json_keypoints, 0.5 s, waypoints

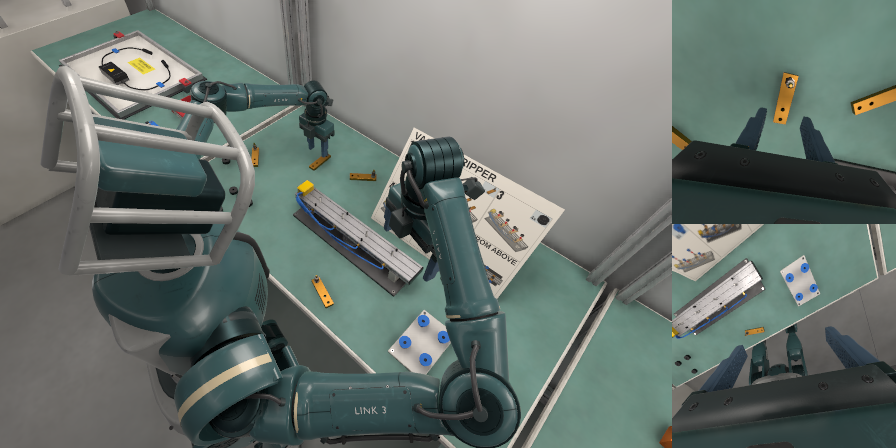R 393 -139 363, 0 0 -100, 0 -100 0, 110. L 515 470 67, 1 -1 -100, 35 -94 1, 48. Base. Camera 97 -398 923, 30 53 -80, 87 -49 0
{"right": {"points": [392.9, -138.6, 483.1, 392.8, -73.5, 363.2, 392.7, -203.5, 363.1]}, "left": {"points": [514.2, 471.4, 187.2, 526.7, 438.4, 67.6, 503.2, 502.1, 66.9]}, "base": [0.0, 0.0, 0.000]}

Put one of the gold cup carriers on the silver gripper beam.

{"left": {"points": [511.7, 470.1, 136.3, 524.2, 437.1, 16.6, 500.8, 500.8, 15.9]}}
